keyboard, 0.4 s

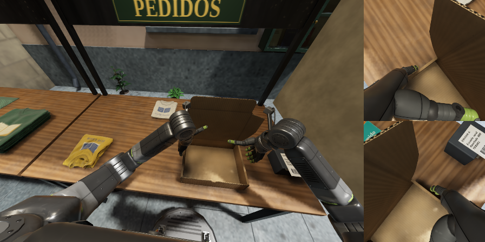R 246 479 296, -69 68 26, 72 69 11, 96, tips 15 -37 106, 25 135 106, 4 143 112, -16 136 106, -35 119 90. L 71 480 315, 72 68 10, 68 -68 -26, 96, tips 80 10 104, 25 -135 106, 4 -142 112, -16 -136 106, -35 -119 90. Base. Camera 1464, 0 72 70, 100 0 0

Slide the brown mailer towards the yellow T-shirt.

R> d2 f5 L> a2 f5 x1
